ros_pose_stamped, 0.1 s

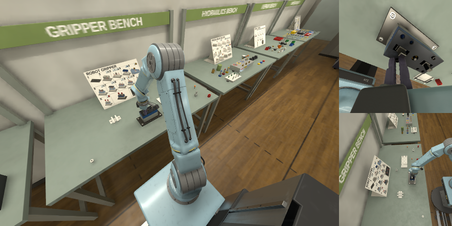R 525 -68 97, 0 0 -100, 70 -72 0, 7. Base. Camera 3 135 665, 54 -42 -73, -62 -78 0
pose: {position: {x: 0.5246, y: -0.0681, z: 0.0967}, orientation: {x: 0.926, y: 0.377, z: 0.000, w: 0.001}}
gripper: {position: 0.0074}
base: {forward: 0.0000, left: 0.0000, turn_left: 0.000}

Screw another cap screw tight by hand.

pose: {position: {x: 0.5259, y: -0.0665, z: 0.0967}, orientation: {x: 0.991, y: 0.133, z: 0.000, w: 0.000}}
gripper: {position: 0.0000}
